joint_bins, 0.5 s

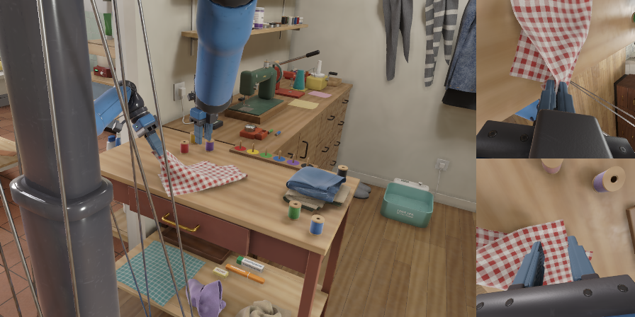R joints -36 36 55 0 -85 139, 556 125 928, 9 6 -99, 97 -24 7, 36. L joints 18 -9 109 36 -106 -35, 374 177 925, 4 -58 -81, -44 -74 51, 6. Torso joints 790. Base. Camera -492 -530 1419, 82 40 -42, 46 -88 7

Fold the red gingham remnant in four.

128 128 128 128 128 128 98 128 128 129 128 127 128 17 99 128 128 128
